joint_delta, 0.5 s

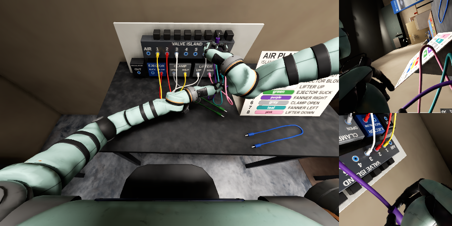R joints 122 67 -132 129 -7 -81 70, 557 -170 310, 95 -26 17, 26 97 0, 4, tips 15 27 90, 15 48 92, 6 38 53. L joints 53 13 -57 90 -10 -8 6, 494 -199 160, 78 -57 -26, 37 76 -53, 22, tips 13 -15 91, 13 -64 92, 6 -37 62. Torso joints 261. Base. Head 0 52. Camera 122 -1 523, 53 0 -85, 0 -100 0

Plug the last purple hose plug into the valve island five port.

R500500500500500500500496t501507497i501494497m500500500 L532439520367474576478501t500500500i500500500m500501499 B500500500
